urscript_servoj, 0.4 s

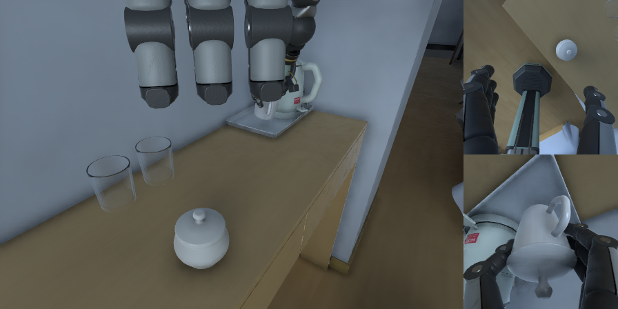R joints 14 116 -42 118 -56 -20 92, 338 -669 911, 14 -47 -87, 96 28 0, 65, tips 0 -42 145, 23 35 146, 0 41 147, -23 35 146. L joints 138 -15 -132 65 -59 64 -100, 562 -78 1141, 0 0 -100, 0 -100 0, 126, tips 0 76 145, 23 -74 147, 0 -74 147, -23 -74 147. Torso joints 698. Camera 571 106 1162, -12 -86 -50, -99 15 -1
servoj([0.2357, 2.0172, -0.7380, 2.0554, -0.9730, -0.3442, 1.6084]) # right
rq_move(123) # right
set_thumb([0.000, -0.042, 0.145]) # right
set_index([0.023, 0.035, 0.146]) # right
set_middle([0.000, 0.041, 0.147]) # right
set_ring([-0.023, 0.035, 0.146]) # right
servoj([2.4101, -0.2564, -2.2959, 1.1339, -1.0287, 1.1180, -1.7454]) # left
rq_move(0) # left
set_thumb([0.000, 0.076, 0.145]) # left
set_index([0.023, -0.074, 0.147]) # left
set_middle([0.000, -0.074, 0.147]) # left
set_ring([-0.023, -0.074, 0.147]) # left
set_torso([0.698])

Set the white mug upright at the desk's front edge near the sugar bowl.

servoj([0.2266, 2.0068, -0.6652, 2.1065, -1.0326, -0.3390, 1.6152]) # right
rq_move(153) # right
set_thumb([0.000, -0.010, 0.137]) # right
set_index([0.023, 0.018, 0.143]) # right
set_middle([0.000, 0.023, 0.144]) # right
set_ring([-0.023, 0.017, 0.143]) # right
servoj([2.4100, -0.2548, -2.2953, 1.1355, -1.0286, 1.1167, -1.7455]) # left
